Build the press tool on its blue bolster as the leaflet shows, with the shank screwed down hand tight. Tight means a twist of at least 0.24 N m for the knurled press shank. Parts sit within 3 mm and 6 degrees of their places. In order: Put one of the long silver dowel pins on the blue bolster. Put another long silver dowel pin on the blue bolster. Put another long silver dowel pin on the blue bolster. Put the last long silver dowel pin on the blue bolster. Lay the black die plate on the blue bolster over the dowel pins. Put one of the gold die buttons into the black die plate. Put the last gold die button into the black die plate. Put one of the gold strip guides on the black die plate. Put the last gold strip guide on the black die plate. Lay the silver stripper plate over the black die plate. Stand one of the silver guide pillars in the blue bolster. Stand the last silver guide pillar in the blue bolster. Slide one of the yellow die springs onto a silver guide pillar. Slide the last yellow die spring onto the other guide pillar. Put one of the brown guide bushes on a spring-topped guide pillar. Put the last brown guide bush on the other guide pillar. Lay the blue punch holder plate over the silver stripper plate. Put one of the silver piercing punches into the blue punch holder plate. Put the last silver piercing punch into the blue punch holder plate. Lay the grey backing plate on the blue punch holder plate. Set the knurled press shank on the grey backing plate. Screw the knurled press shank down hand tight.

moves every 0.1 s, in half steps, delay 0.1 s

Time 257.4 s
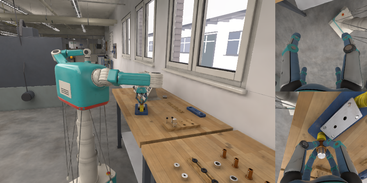C515 R508606561502600498600498499019t500485623i516500622m500518622r483500623e527547492 L370563668500600499572500431126t500573623i573500623m500427623r427500623e299518656

R500506500i472502482m498469478r531502478
R500502498i472502482m498469478r531502478
Rt500519489i472502482m498469478r531502478
Ri472502482m498469478r531502478
Ri472502482m498469478r531502478
Rt500515492i478502488m498475485r525502485
Rt500505498i492501497m499491496r509501496
Rt500499500i501500500m500501500r499500500
Rt500498500i502500500m500502500r498500500
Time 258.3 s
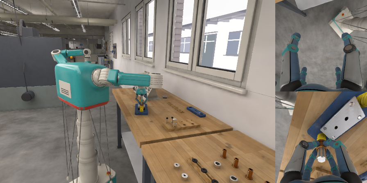C515 R508607561502600498600498499022t500484623i517500623m500520623r482500623e527548492 L370563668500600499572500431126t500573623i573500623m500427623r427500623e299518656

Rt500497500i503500500m500502500r497500500
Rt500496500i503500500m500503500r496500500
Rt500494500i504500500m500504500
Rt500496500m500503500
Rm500501500
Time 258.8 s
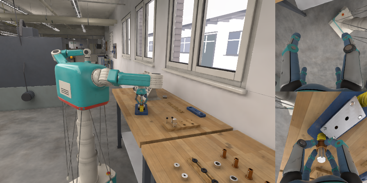C515 R508608560502600498600498499033t500478623i522500623m500524623r478500623e527548492 L370563668500600499572500431126t500573623i573500623m500427623r427500623e299518656

Rm500499500
hold
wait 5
R500472500
R500444498
R506424491500504500500
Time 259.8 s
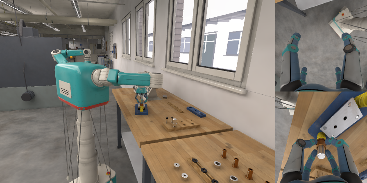C515 R508602560502600498600498499032t500477623i523500623m500523623r477500623e527545492 L371563668500600499572500431126t500573623i573500623m500427623r427500623e299518656

R514420476500512500500t500496500i504500500m500504500r496500500
R532450447500524500500t500487500i513500500m500513500r487500500
R551490417500532500500t500480500i520500500m500520500r480500500
R559510405500536500500t500475500i526500500m500526500r474500500
R559512407500536500500t500475500i527500500m500527500r473500500
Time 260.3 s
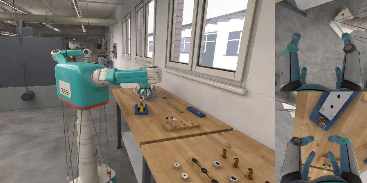C515 R520593542501600498596498472078t500454624i545500624m500545623r455500624e521534473 L371563668500600499572500431126t500573623i573500623m500427623r427500623e299518656

R559510407500536498500
R559510409500534498500r489500499
R559512405500536500500
R559512407500536500500
R559512407500536500500
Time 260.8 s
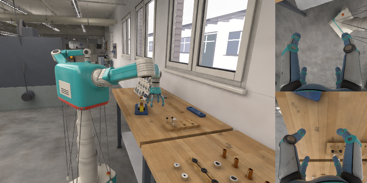C515 R535597519501600498583498445105t500441623i559500624m500559623r440500623e507522456 L370563668500600499572500431126t500573623i573500623m500427623r427500623e299518656

R561512407500536498500
R559512407500536498500
R559510407500536500500
R559510409500534500500e488498490
R559512409500534498500
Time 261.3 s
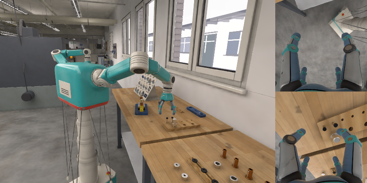C515 R552600494500600498560498420105t500441623i559500624m500560623r440500623e501517452 L370563668500600499572500431126t500573623i573500623m500427623r427500623e299518656

R559512409502536498500
R559512405500536500500
R559512407500536500500
R559512409500536498500
R558512413500534498500
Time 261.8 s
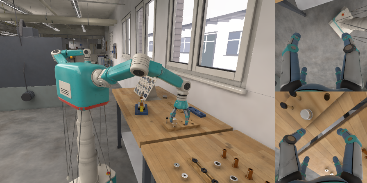C515 R570605466500600499526499404105t500441623i559500624m500560623r440500623e504521453 L370563668500600499572500431126t500573623i573500623m500427623r427500623e299518656

R553514420500530500500
R540528436500528500500
R526540458500522498500
R514540478500516498500
R506530491498512500500
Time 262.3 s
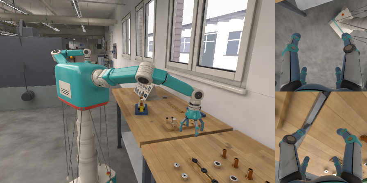C515 R578614454500600500505500400105t500441623i559500624m500560623r440500623e510532457 L370563668500600499572500431126t500573623i573500623m500427623r427500623e299518656

R500516498
hold
hold
hold
B501500502
B503500508
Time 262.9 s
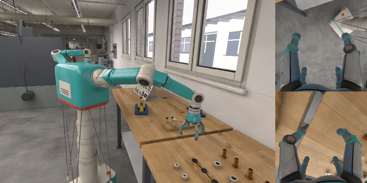C515 R578615454500600500504500400105t500441623i559500624m500560623r440500623e511534457 L370563668500600499572500431126t500573623i573500623m500427623r427500623e299518656

B505500518
B507500528
R502498502 B510501537
L498498500 B514502545
R501498504 B516502552
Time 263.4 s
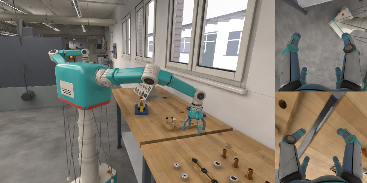C515 R589615474500600500513500401105t500441623i559500624m500560623r440500623e524534474 L362563668500600500578500438126t500573623i573500623m500427623r427500623e291518648

B518503557
R500498500 B520504561
B521506563
B522507564
L498498500 B524508565
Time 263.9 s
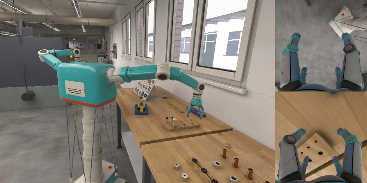C515 R610615542500600500541500409105t500441623i559500624m500560623r440500623e546534520 L337563663500600499593500463126t500573623i573500623m500427623r427500623e276518625

R500498500 B525510563
B524511563
B524513564
B524514561
B523516557
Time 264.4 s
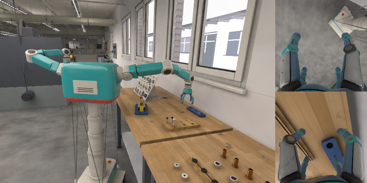C515 R611615618500600499566500425105t500441623i559500624m500560623r440500623e557534578 L315563652500600500600500492126t500573623i573500623m500427623r427500623e267518598

B522517556
R500496498 B520519552
B519520547
B516522540
R500498498 B514523534
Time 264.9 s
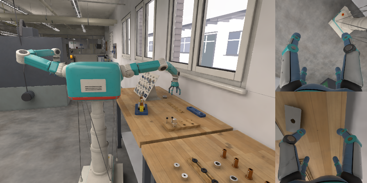C515 R594615681500600499583499444105t500441623i559500624m500560623r440500623e552534629 L299563639500600499598500518126t500573623i573500623m500427623r427500623e267518575

B511525526
R501498496 L500498500 B508526517
B506527508
B503528498
R501498496 B500529493
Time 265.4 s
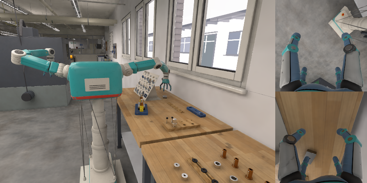C515 R582615708500600499589499454105t500441623i560500624m500560623r440500623e546534650 L293563633500600500596500529126t500573623i573500623m500427623r427500623e269518566

hold
hold
hold
R500498502 L500498502
hold
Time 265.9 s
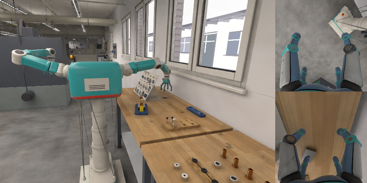C515 R584615703500600500588500452105t500441623i559500624m500560623r440500623e547534648 L294563635500600500596500527126t500573623i573500623m500427623r427500623e268518567

hold
hold
B498500499
B493500498
B486500497
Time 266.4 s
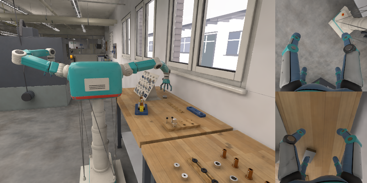C515 R583615705500600499588500453105t500441623i560500624m500560623r440500623e547534647 L294563634500600499596500528126t500573623i573500623m500427623r427500623e269518566

B479500499
B471499506
B464499507
B458499507
B451498508
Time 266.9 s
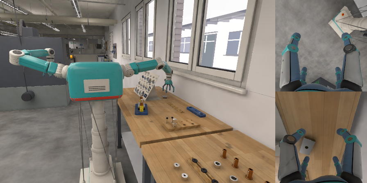C515 R589615687500600499587499452105t500441623i560500624m500560623r440500623e552534628 L298563621500600499597500526126t500573623i573500623m500427623r427500623e272518551

B446498509
B441498507
B437498506
B433498505
B431498504
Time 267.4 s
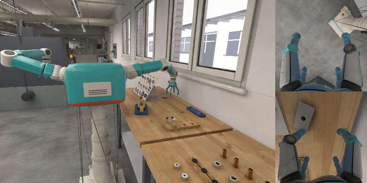C515 R597615655500600499588499453105t500441623i560500624m500560623r440500623e560534599 L307563585500600499596500528126t500573623i573500623m500427623r427500623e282518517

B430498504
B429499503
B429499502
B430499502
B431499501
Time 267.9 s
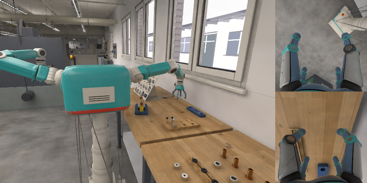C515 R605615624500600499589499454105t500441623i560500624m500560623r440500623e571534564 L316563550500600499596500529126t500573623i573500623m500427623r427500623e293518478

B434499501
B437499501
B441500501
B446500501
B452500501
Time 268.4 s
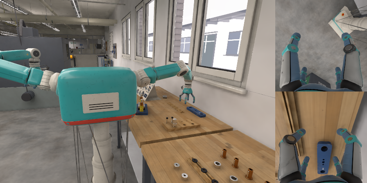C515 R615615592500600500589500454105t500441623i560500624m500560623r440500623e580534532 L326563516500600500596500529126t500573623i573500623m500427623r427500623e303518445

B458500501
B465500502
B472500502
B479500501
B486500501
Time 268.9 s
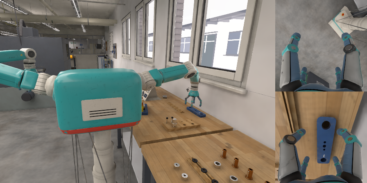C515 R620615573500600500589500455105t500441623i560500624m500560623r440500623e585534516 L332563497500600500596500529126t500573623i573500623m500427623r427500623e308518428

hold
hold
hold
R511498494500502500500
R525498484500504500500
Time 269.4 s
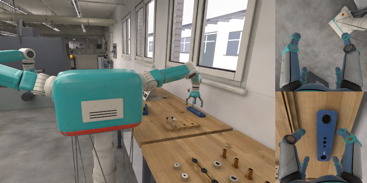C515 R621615571500600500589500454105t500441623i560500624m500560623r440500623e585534514 L332563495500600499596500530126t500573623i573500623m500427623r427500623e309518426

R525498484500504500500
R518498491
R509498493500502500500
hold
hold
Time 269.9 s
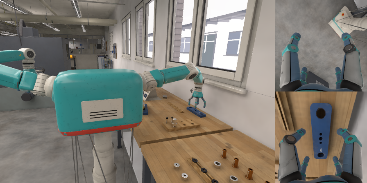C515 R625616569500600499588500452105t500441623i560500624m500560623r440500623e585535514 L332563495500600499596500530126t500573623i573500623m500427623r427500623e309518426

R500498500
hold
hold
hold
hold
